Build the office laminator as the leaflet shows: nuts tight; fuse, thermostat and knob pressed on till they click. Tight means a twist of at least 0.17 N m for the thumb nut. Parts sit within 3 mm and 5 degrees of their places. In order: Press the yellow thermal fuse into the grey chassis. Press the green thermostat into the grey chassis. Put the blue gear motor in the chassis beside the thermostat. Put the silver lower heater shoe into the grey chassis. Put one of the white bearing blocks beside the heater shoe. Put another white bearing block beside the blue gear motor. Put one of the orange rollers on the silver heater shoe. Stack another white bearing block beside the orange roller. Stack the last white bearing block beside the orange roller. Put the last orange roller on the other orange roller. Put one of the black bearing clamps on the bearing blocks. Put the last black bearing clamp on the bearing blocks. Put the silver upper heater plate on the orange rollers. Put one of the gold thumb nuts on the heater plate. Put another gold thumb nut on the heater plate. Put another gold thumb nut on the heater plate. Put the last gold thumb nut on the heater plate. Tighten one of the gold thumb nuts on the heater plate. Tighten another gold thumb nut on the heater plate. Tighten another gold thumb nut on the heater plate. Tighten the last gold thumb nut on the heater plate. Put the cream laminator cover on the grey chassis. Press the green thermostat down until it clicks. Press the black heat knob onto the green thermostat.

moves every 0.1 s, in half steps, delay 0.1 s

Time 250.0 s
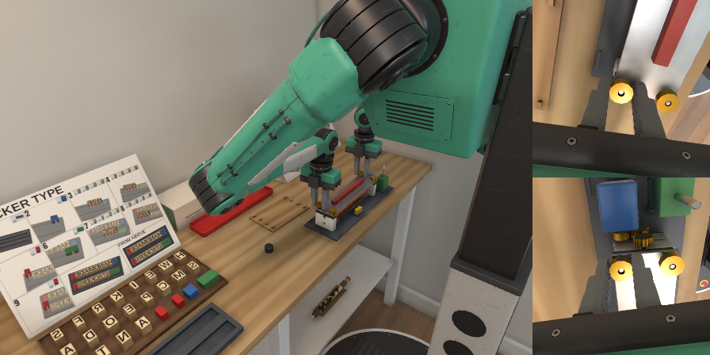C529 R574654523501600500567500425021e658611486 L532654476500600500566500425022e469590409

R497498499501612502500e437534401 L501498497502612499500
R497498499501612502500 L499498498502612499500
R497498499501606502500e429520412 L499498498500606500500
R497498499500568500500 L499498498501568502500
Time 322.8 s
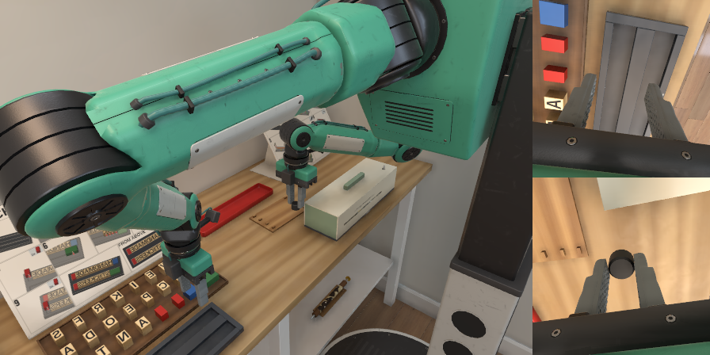C529 R518643469499600500574501433026e603614504 L454648385501600500574499433050e457532315

R589476571e581488550
R592484571e589482551
R594488566e594478548
R593488564e597472545
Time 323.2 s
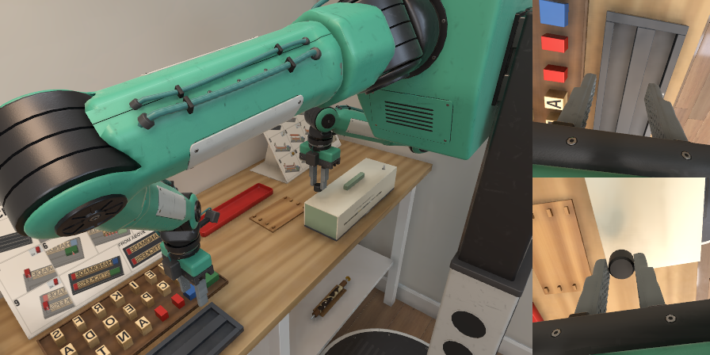C529 R536638484500600500574500433026e623611515 L454648385501600500574499433050e457532315

R593486564e600464543
R592488563e599456541
R591490561e601448540
R595494563e605436539
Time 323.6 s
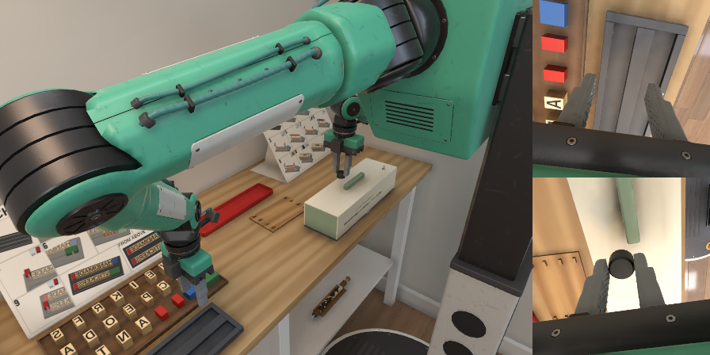C529 R555635497500600500574500433026e645601524 L454648385501600500574499433050e457532315

R590496563e603428535
R557498541502500499500
R522498514
hold
